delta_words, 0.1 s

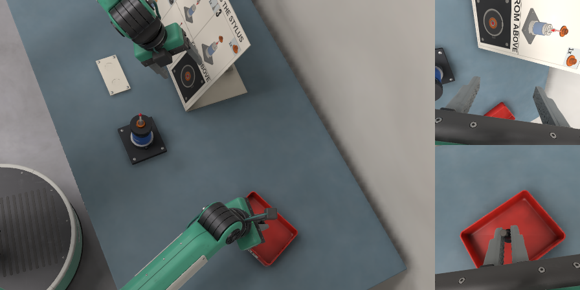R 240 1154 273, 59 78 20, 35 -2 -94, 11. L 26 996 609, 50 86 0, 85 -49 17, 81. Camera 1232, 10 92 38, 99 -11 0

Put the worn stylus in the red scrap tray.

R down 23 away 1 tipaway 0 close 3 L right 0
